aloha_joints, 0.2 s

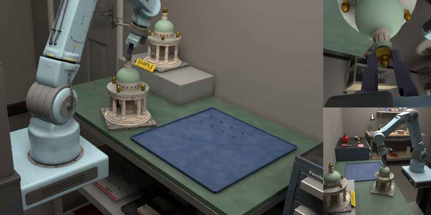R joints -19 21 -3 103 -2 76 32, 471 181 269, -21 23 -95, -73 -68 0, 20. Torso joints 529. Camera -429 -1001 729, 61 67 -42, 75 -66 5
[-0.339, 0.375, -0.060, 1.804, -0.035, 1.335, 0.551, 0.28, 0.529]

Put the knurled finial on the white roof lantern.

[-0.392, 0.323, -0.156, 1.889, 0.125, 1.165, 0.944, 0.01, 0.529]
